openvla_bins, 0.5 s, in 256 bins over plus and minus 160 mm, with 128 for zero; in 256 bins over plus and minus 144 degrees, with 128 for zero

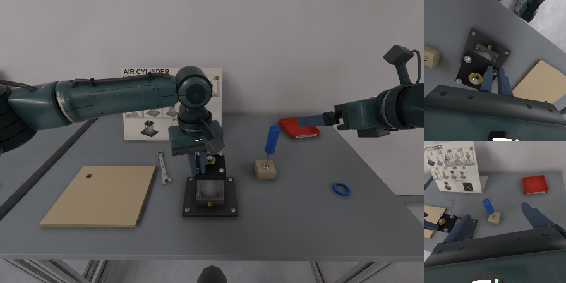R 257 -56 423, -28 -2 96, 94 -21 27, 110. L -36 67 461, 0 79 61, -96 16 -22, 12. Base. Head 0 38. Camera 496, 0 -79 -62

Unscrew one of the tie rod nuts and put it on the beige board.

128 128 128 128 128 128 255 129 128 128 128 96 103 1 128 128 128 128 128
